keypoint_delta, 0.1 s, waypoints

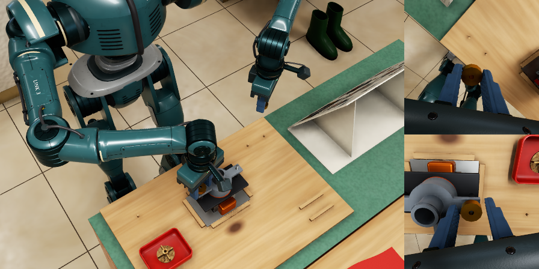R 0 970 540, 0 100 0, -65 0 -76, 37. L 164 937 777, 0 100 0, -40 -1 -92, 27. Base. Camera 1103, 0 81 58, 100 0 0

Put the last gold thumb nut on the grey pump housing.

R500500500479501493521501508 L500500500504500509496500491 B500500500
